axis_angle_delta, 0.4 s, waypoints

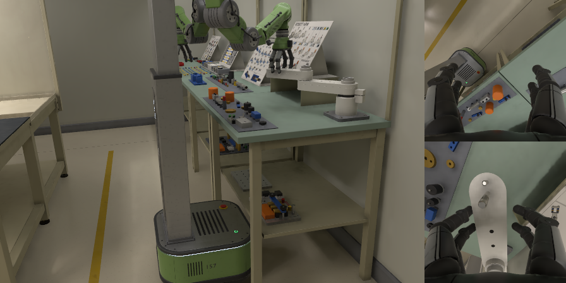R 441 71 966, -1 0 -100, 84 55 0, 68, tips 19 -44 147, 18 40 146, -18 40 146, -18 -44 146. L 22 539 989, 0 0 -100, 68 73 0, 126, tips 18 74 147, 18 -74 147, -18 -74 147, -18 74 147. Base. Camera -246 -1627 1196, 18 93 -30, 98 -21 -4

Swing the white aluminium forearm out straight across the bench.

right position: -1.6 0.3 5.8; gripper: 5.4; thumb: 0.0 0.6 0.0; index: 0.0 -0.1 0.1; middle: 0.0 -0.2 0.1; ring: 0.0 0.6 0.0
left position: 0.0 0.0 0.0
base: 0.0 0.0 0.0
